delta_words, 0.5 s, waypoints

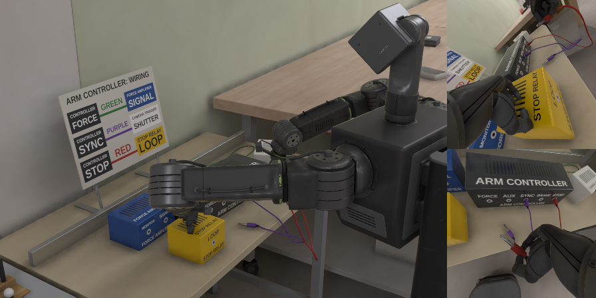R 125 789 1501, -13 85 -52, -15 50 85, 2, tips 15 28 89, 15 48 91, 5 38 53, -8 36 47, -18 35 43. L -94 829 1395, 2 99 13, -16 13 -98, 13, tips 15 -22 88, 14 -58 91, 5 -37 62, -8 -34 56, -18 -33 50. Base. Camera 1736, 0 39 92, 100 1 0

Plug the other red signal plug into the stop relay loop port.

R left 43 down 19 near 99 tipnear 16 cw 17 tipright 1 close 2t502514493i503486492m500500500r500499500l500500500 L right 1 down 7 away 1 tipaway 1 open 2t498502505i500500500m500500500r500500500l500500500 B500500500
